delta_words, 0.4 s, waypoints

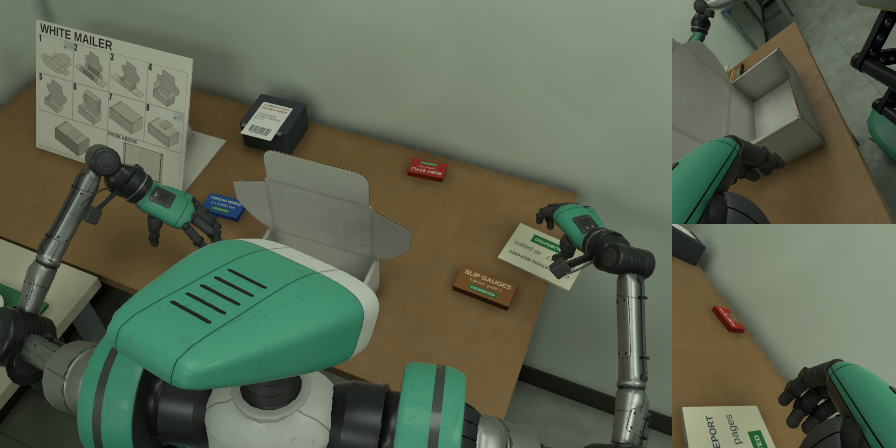R 349 1028 820, -13 92 38, -23 -40 89, 55, tips 15 9 125, 21 87 125, 4 71 125, -13 73 122, -27 75 109. L -346 987 801, 1 100 0, -97 1 23, 96, tips 15 12 123, 21 -103 125, 4 -106 125, -13 -107 122, -28 -105 102. Base. Camera 1094, -4 76 65, 100 6 0

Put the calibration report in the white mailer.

R right 24 down 13 near 26 tipaway 10 ccw 16 tipleft 6 close 14t500511500i500490500m500499500r500500500l500499500 L down 1 tipaway 0t500500501i500498500m500500500r500500500l500500500 B500500500
